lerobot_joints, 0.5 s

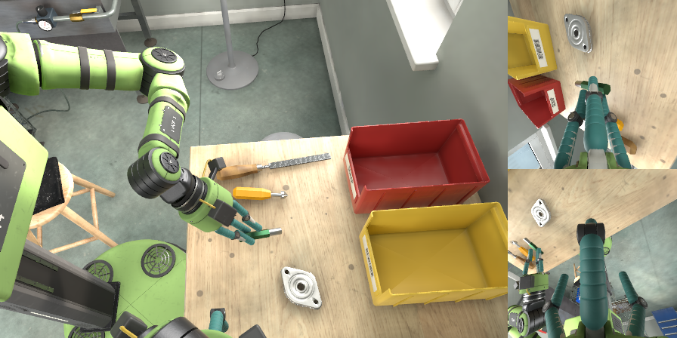R joints 98 52 -71 99 100 -114 51, 457 -257 265, 0 0 -100, 0 -100 0, 102. L joints 60 22 -75 118 30 -92 16, 489 -14 82, 59 -18 -78, -77 -42 -48, 20. Torso joints 780. Camera 513 -251 743, -1 49 -87, 100 -6 -5
{"right_j1.pos": 97.9, "right_j2.pos": 51.8, "right_j3.pos": -70.8, "right_j4.pos": 99.4, "right_j5.pos": 99.7, "right_j6.pos": -114.1, "right_j7.pos": 50.5, "right_grip.pos": 100, "left_j1.pos": 60.4, "left_j2.pos": 21.8, "left_j3.pos": -75.0, "left_j4.pos": 118.3, "left_j5.pos": 30.4, "left_j6.pos": -91.6, "left_j7.pos": 16.1, "left_grip.pos": 19, "t1.pos": 779.7}

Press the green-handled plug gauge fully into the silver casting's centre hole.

{"right_j1.pos": 97.9, "right_j2.pos": 51.8, "right_j3.pos": -70.9, "right_j4.pos": 99.3, "right_j5.pos": 99.7, "right_j6.pos": -114.1, "right_j7.pos": 50.5, "right_grip.pos": 100, "left_j1.pos": 53.1, "left_j2.pos": 19.3, "left_j3.pos": -52.5, "left_j4.pos": 102.7, "left_j5.pos": 54.8, "left_j6.pos": -76.4, "left_j7.pos": 27.0, "left_grip.pos": 0, "t1.pos": 780.0}
